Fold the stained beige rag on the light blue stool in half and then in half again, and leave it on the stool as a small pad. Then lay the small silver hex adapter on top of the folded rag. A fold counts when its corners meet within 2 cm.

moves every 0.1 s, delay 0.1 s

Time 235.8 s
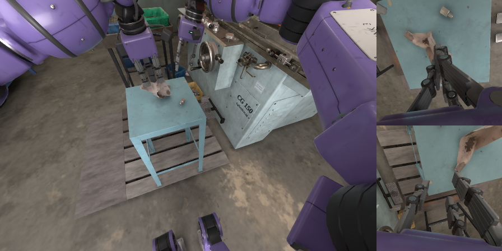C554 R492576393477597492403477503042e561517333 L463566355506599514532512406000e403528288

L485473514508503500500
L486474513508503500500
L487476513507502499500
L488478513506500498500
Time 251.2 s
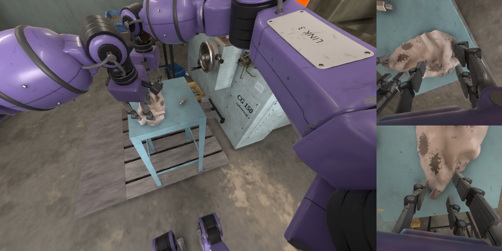C554 R457593372500600500400500505046e532520334 L458587332501598521496521402060e388543274

R500508500e499501500 L501515505
R501508500e499500500 L500511502
R500504500 L500509500
L500508500
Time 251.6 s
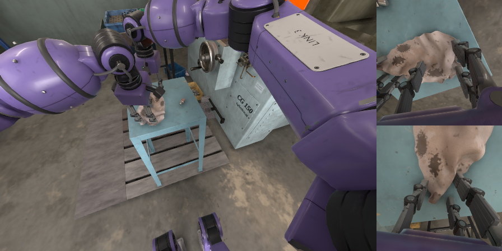C554 R457596372500600500400500505046e531521334 L458593334501598520496520402060e389546275

L500505500
hold
hold
hold
R500502500500500500490 L500501500
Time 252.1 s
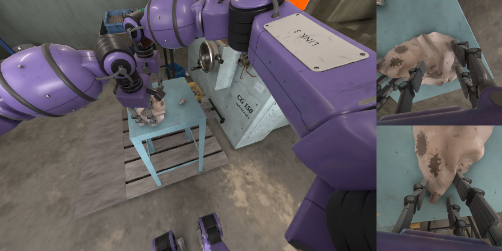C554 R457596372500600500400500505046e531521334 L458594334501598520496520402060e389547274

R500503500500500500490
R500503500500500500490 L500501501
R500503500500500500490
R500503501500500500490
R500503500500500500490
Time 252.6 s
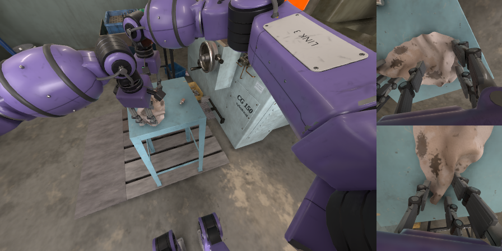C554 R457596372500600500400500505036e531521334 L458594334501598520496520402060e389547275

R500503500500500500490
R501504500500500500490
R501504500500500500490
R501504501501500500490
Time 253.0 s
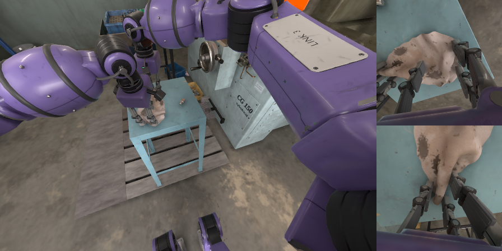C554 R457596372500600500400500505026e531521334 L458594334501598520496520402060e389547275

hold
R500503500500500500491
R500503500500500500492
R500503500500500500492
R500503500500500500492
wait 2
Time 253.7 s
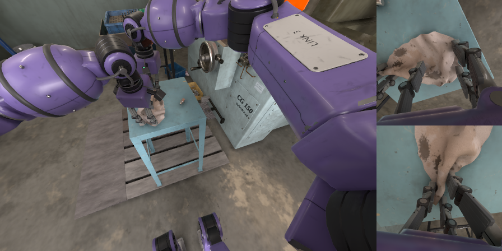C554 R457596373500600500400500505016e531521334 L458594334501598520496520402060e389547275

hold
R500503500500500500493
R501502500500500500495
hold
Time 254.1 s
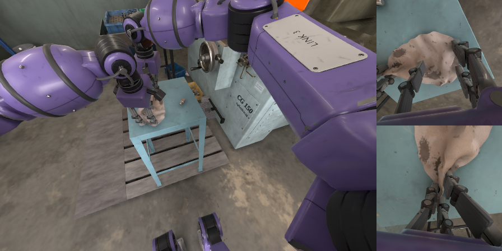C554 R457597372500600500400500505000e531521334 L458594334501598520496520402060e389547274

hold
hold
R500499501 L500500499
R500499502 L500500498
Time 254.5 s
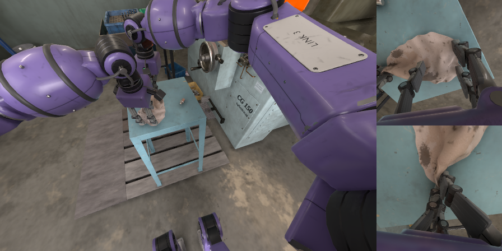C554 R457597373500600500400500505000e531521334 L458594333501598520496520402060e389547274

R499499502 L500500497
R499499502 L500500497
hold
R500499501 L500499499
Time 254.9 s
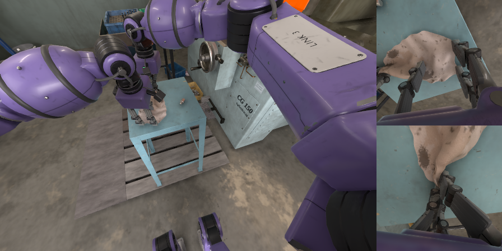C554 R457597373500600500400500505000e531521334 L458594333501598520496520402060e388547274

L500490499
L500481499500501500500
L499481499500504501500
L499488497500508502500
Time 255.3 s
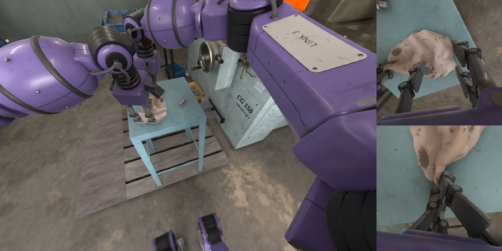C554 R457596373500600500400500505000e531521334 L458588332501598520493520402060e388543274

L499494496500513503500
L499496496501516503500
L500497495501518503500
L500498494500518504500
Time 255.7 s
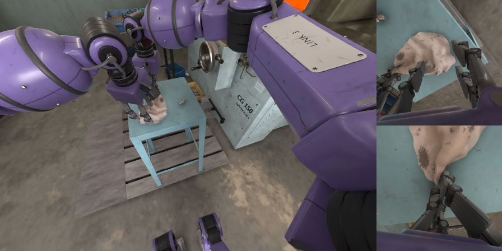C554 R457596373500600500400500505000e531521334 L457586330501598521470520407060e387541273

L499498495500518504500
L499498495501518504500
L499498496501517504500
L499498497500517504500
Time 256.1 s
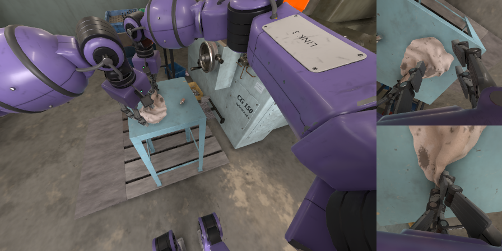C554 R457596373500600500400500505000e531521334 L457585328500598522445518419060e385540272

L499498498500518503500
L499499498500518503500e498493498
L500499499499518503500
L500499500498518503500
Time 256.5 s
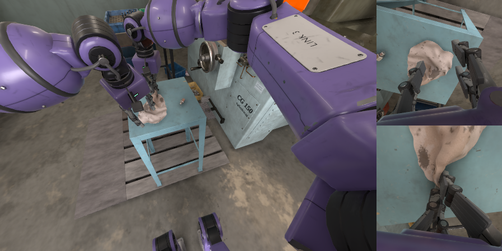C554 R457596373500600500400500505000e531521334 L457584327502598520422514439060e384537272

L500499501497517503500
L499499502497517503500
L499500503497518502500
L500500503496518502500
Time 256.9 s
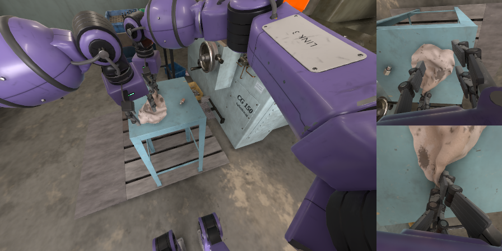C554 R457596373500600500400500505000e531521334 L457584328503599516409509459060e385536272

L500500503496517503500
L500500504497517503500
L500500504497517503500
L500501504497517503500
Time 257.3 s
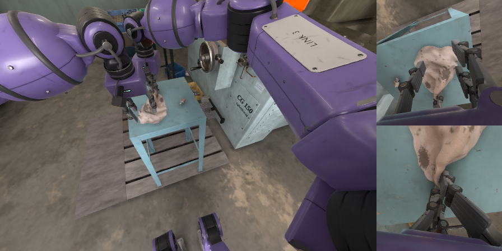C554 R457596373500600500400500505000e531521334 L457584329502599510401503484060e387536275

L500501504497516503500
L500501504497514502500
L500505506495508501500
L500509508494503501500
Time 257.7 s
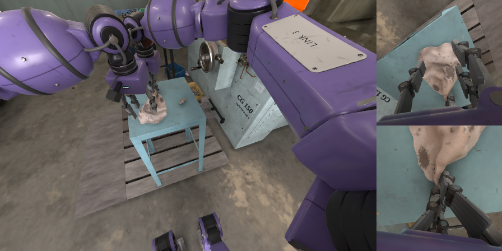C554 R457596373500600500400500505000e531521334 L457585332500600504400500504060e390536278

L500507506496500500500
hold
L500500500
L500500500
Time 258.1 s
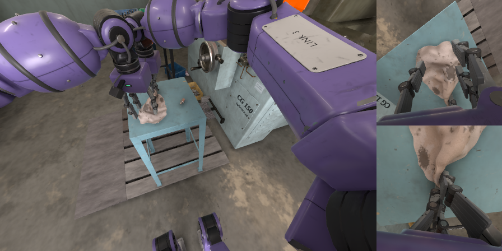C554 R457596373500600500400500505000e531521334 L457587333500600500400500504060e392536280

hold
L500500500500500500514
R500499501497500500500 L500500500
R500498502493500500500 L500501501
R500498502490500501500 L503505506500498500500
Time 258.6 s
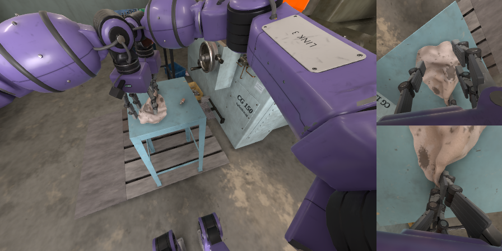C554 R457596374500600495400500505000e529522334 L457587333500600500400500504067e392536280

R500498502489500501500 L506510510500497500500
R501498502491500500500 L505513510500498500500
R500499501494500500500 L502514508500498501500
R499499500497500500500 L501512505
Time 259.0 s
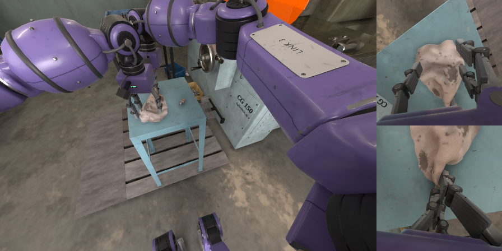C554 R457595374499598482400500505000e523525333 L458592337500600500400500501074e395539282

L501509502
L499508501
L499507500
L499504500
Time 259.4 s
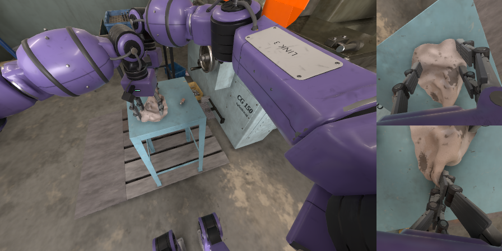C554 R457595374499598481400500505000e522526333 L458596338500600500400500500074e396541282

hold
hold
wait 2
R500500500497500500500 L501494504500499499500
R500500500495500500500 L502489509500497499500
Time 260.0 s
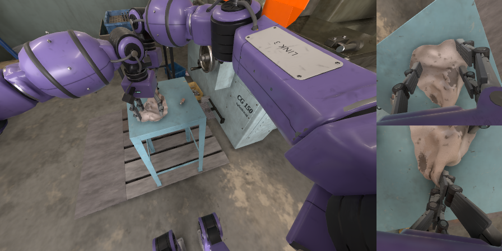C554 R457595375499598480400500505000e521526333 L458596338500600500400500500074e396541282

R500500499494500500500 L502494509500497500500
R500499499495500500500 L502503507
L501508504
L500508501
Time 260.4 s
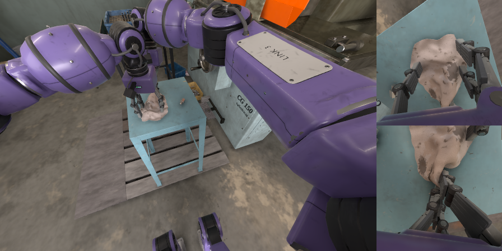C554 R457595374499596472400500505000e517528331 L459595341500600500400500497074e398541284

hold
L500501500
hold
hold
L500502500
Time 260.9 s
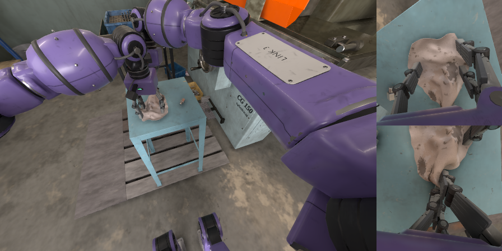C554 R457595374499596473400500505000e517528332 L459597342500600500400500497074e398541284

hold
L500502500
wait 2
L500503500500499500490
L500503500500499500490
L500503500500500500490
hold
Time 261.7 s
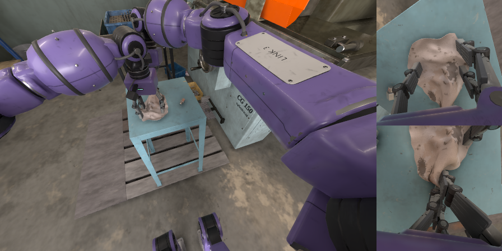C554 R457595374499596473400500505000e517528332 L459597342500600500400500496073e398541284

L500504499500500500490
L500504499500500500490
L499504500499500500490
L499505500499500500490
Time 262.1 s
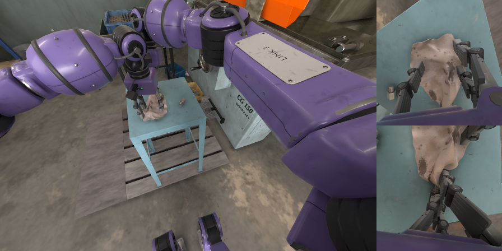C554 R457595374499596473400500505000e517528332 L459596342500600500400500496055e398541284

L500506500500500500490
L500506500500500500490
L499506500500500500490
hold
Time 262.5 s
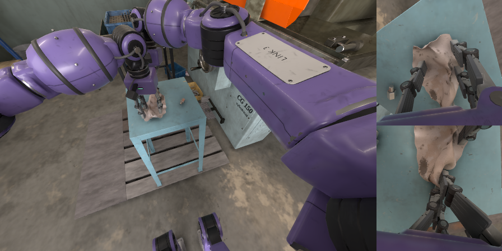C554 R457595374499596473400500505000e517528332 L459596342500600500400500496053e398541284

L500507499500500500490
L500507499500500500490
L500507499500500500490
L500507499499500500490
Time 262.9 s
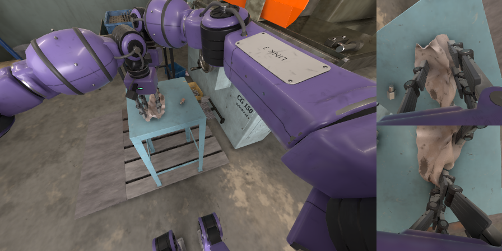C554 R457595374499596473400500505000e517528332 L459596342500600500400500496037e398541284

L499507500499500500490
L499507500500500500490
L499506499500500500490
L500506499500500500490
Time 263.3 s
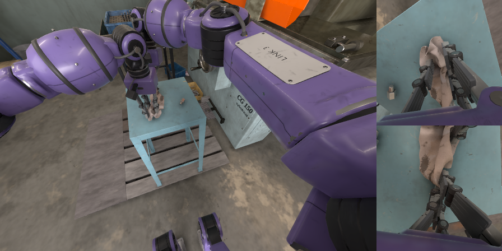C554 R457595374499596473400500505000e517528332 L459596342500600500400500496021e398541284

L500506500500500500492
L500505500500500500494
hold
L500504499500500500495
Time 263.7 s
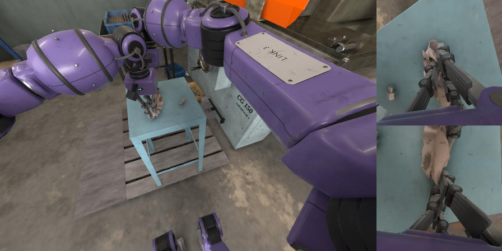C554 R457595374499596473400500505000e517528332 L459597342500600500400500496004e398541284

hold
hold
L499503500
L499504500
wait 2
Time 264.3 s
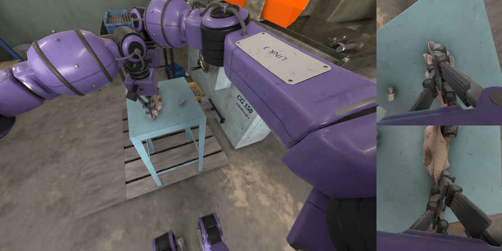C554 R457595374499596473400500505000e517528332 L459597342500600500400500496000e398541284

L500505500
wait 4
R505490500500498500500 L503493499
R510480500500496499500 L509482499500500499500
R518477498501497496500 L518478497501500495500
R524482494502498494500 L524482495502500492500
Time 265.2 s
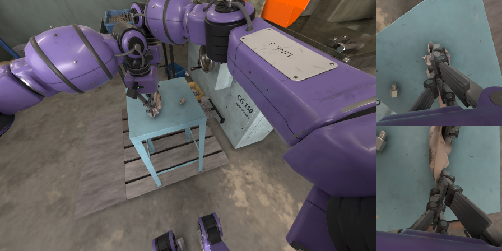C554 R460589374501596473400502501000e522523332 L462592341502600500400502496000e399539285

R526487494502499493500 L525487494502500491500
R523491495501500494500 L523490495502500491500
R514495497 L513495497501500494500
L504499499
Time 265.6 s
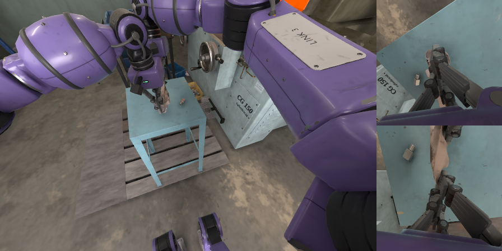C554 R471584372510597476401510501000e530519334 L472586339514599504401515496000e398540285

hold
hold
R500501499501499497500 L500500499500500495500
R499502497501499494500 L500501498501500490500
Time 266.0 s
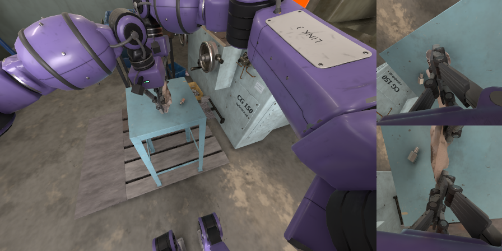C554 R471584372511596476401511501000e530519334 L472587339516599503401516496000e397541284

R498503496502500492500 L497502496502499486500
R498504496502500490500 L498503496503499484500
R499504496502499490500 L498503496503499483500
R498504495502499490500 L498503495503500482500
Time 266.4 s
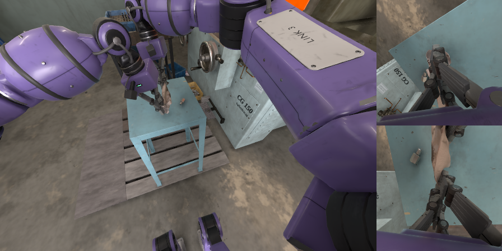C554 R470585370523595479403524500000e522519332 L472588338536593507407537496000e389548274

R496505495503500490500 L496504495503500482500
R495506494503499491500 L495505495502499482500
R494506494503499491500 L494507495502498482500e485519471
R493506495502499490500 L493508495502498482500
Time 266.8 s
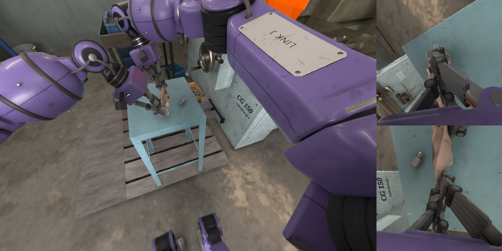C554 R469587368536592483407537500000e514521330 L470589335560580511420560497000e382557262

R491507495502499490500 L492508495502499482500
R491508495502499491500 L490509496502499483500
R490508496502499492500 L489509496502499483500
R488508496502499492500 L489509496502498483500
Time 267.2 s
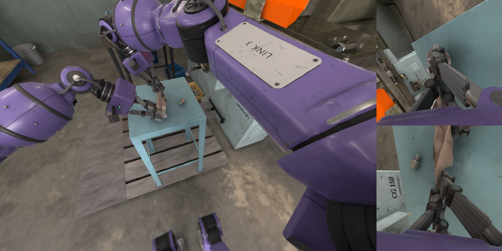C554 R465590365549586486413550501000e501525325 L466593333578561514439579498000e378567249

R489507496502499493500 L490508497501499486500
R492505497501499495500 L492506498501499490500
L497503499
R499501500 L500501499500500499500
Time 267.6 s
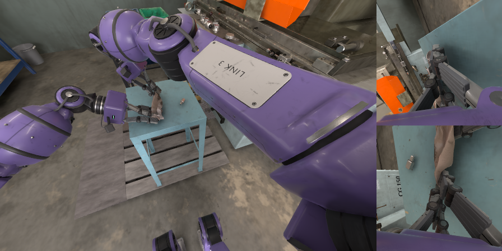C554 R461593364557582488418557501000e490531318 L462596332588545517454589498000e379574243

R500500501501500500500
hold
R500500500
hold
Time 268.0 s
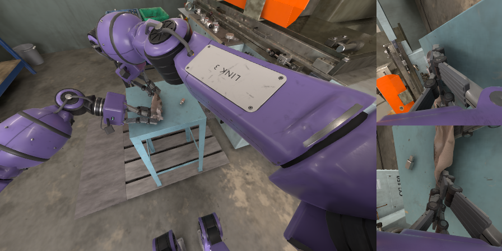C554 R461593364557582488418557501000e490530318 L462596332588545517454589498000e379574243

hold
R500500500500500500526
R500499500
hold
hold
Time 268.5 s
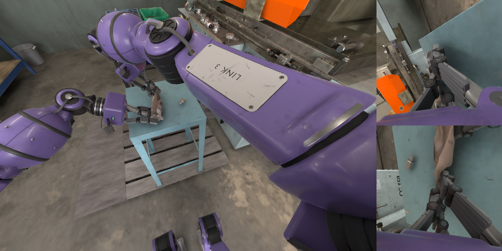C554 R461593364557582488418557502000e491530319 L462596332588545517454589498000e379574243

hold
hold
hold
hold
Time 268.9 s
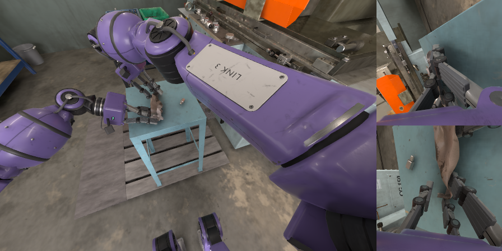C554 R461593364557582488418557501026e491530319 L462596332588545517454589498000e379574243

R496495501499500505500
R493489501499500510500
R493484502499500513500
R493483501498501514500
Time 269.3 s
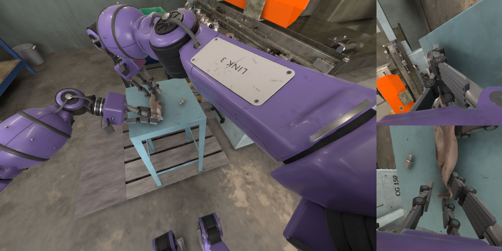C554 R459590364549586488413549501026e498524323 L462596332588545517454589498000e379574243

R493482501497503514500
R496483499496506512500
R499487498496511506500
R502493497497515499500
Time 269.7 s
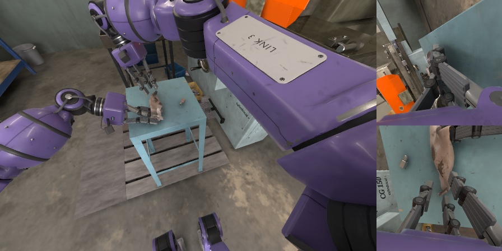C554 R457582364530593480406532508026e506519327 L462596332588545517454589498000e379574243

R502497496497517495500
R503497497497517494500
R504497496497517495500
R504497495497517495500
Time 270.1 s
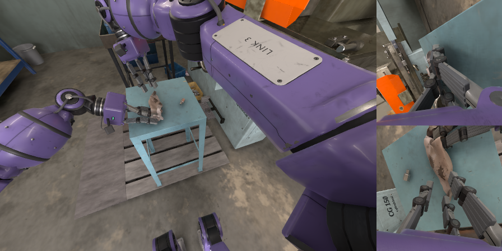C554 R458580363531590470412539527026e501522325 L462596332588545517454589498000e379574243

R504498496497517495500e486503493
R504499496497516495500e484501492
R503498497498512496500e488501494
R502498498499508497500
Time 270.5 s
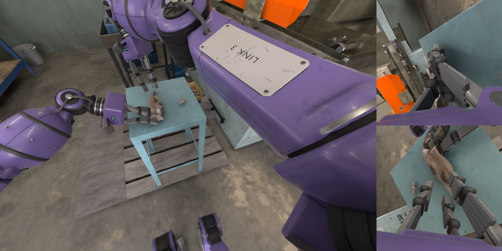C554 R459580361528586458424547546026e495524322 L462596332588545517454589498000e379574243

R501499498499506498500
R501500498499505499500e497499499
R502502498499505498500
R502500498499506498500e495502498
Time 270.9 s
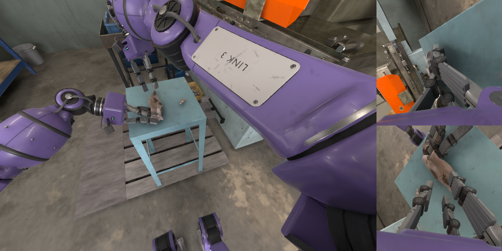C554 R460579360526585455430549552026e494524321 L462596332588545517454589498000e379574243

R502501497498509498500
R503499497498514497500
R505501496497517495500
R504502496497518495500
